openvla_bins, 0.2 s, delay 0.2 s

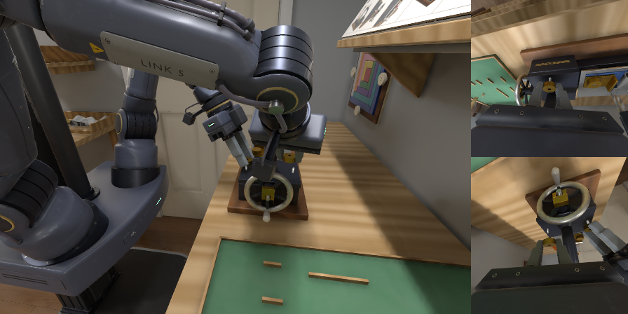R 108 -5 428, 27 38 88, -92 -17 36, 26. L 24 3 508, 46 87 19, 42 -41 81, 26. Base. Camera 335, -1 -90 -44

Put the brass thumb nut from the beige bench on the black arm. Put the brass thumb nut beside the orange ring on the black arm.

133 129 143 126 100 116 0 128 128 128 128 128 128 0 128 128 128
